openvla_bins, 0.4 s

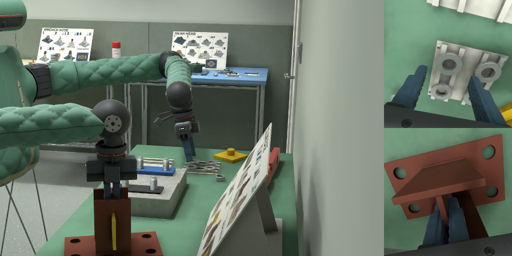R -183 183 1290, -2 97 24, 98 -3 20, 5. L -4 91 1877, 18 96 21, 16 -24 96, 56. Camera 602, 2 -97 -24

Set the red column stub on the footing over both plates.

127 119 126 128 128 128 1 128 127 128 128 128 128 131
